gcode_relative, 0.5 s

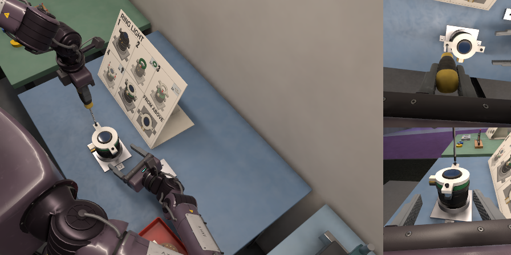R 322 -28 989, 1 98 -21, 100 -1 0, 84. L 349 130 1159, 0 0 -100, -19 -98 0, 28. Base. Camera 73 -474 1937, 43 32 -85, 64 -77 4

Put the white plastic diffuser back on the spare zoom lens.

T2 G91 G1 X-0.2 Y0.3 Z-5.6 A0.0 B0.0 C0.0 S0.0
